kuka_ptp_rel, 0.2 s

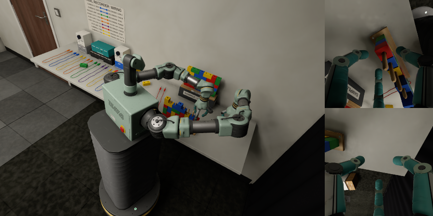R joints 111 49 -114 82 -107 101 -91, 550 -363 204, 0 1 -100, 0 -100 -1, 67, tips 0 -42 147, 36 21 146, -36 21 147. L joints 97 -15 -97 63 -113 103 -117, 482 -171 163, 1 1 -100, -95 -30 -1, 60, tips 0 48 147, 27 -17 147, -28 -17 148. Torso joints 411. Base. Camera -380 -626 1069, 53 50 -69, 75 -66 10

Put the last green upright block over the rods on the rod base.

R: PTP_REL {A1 0.05, A2 -0.01, A3 -0.01, A4 -0.06, A5 0.00, A6 0.07, A7 -0.08}
R: GRIP(67.7)
L: PTP_REL {A1 3.49, A2 0.15, A3 0.82, A4 -0.57, A5 1.92, A6 2.32, A7 -1.84}
L: GRIP(80.6)
L: SET_thumb({thumb_x 0.0, thumb_y -5.4, thumb_z 0.4})
